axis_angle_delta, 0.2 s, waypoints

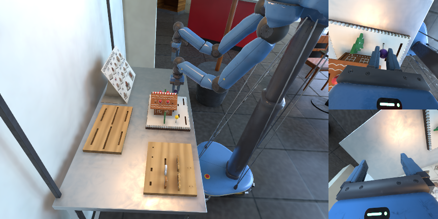R 584 -255 239, 0 0 -100, 0 100 0, 94. L 487 0 103, 0 0 -100, -95 -32 0, 23. Base. Camera 243 1095 872, 21 -73 -65, -94 -33 7

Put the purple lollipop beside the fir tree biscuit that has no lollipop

right position: 0.0 0.0 0.0
left position: -0.1 0.1 -0.5; gripper: 0.0
base: 0.0 0.0 0.0
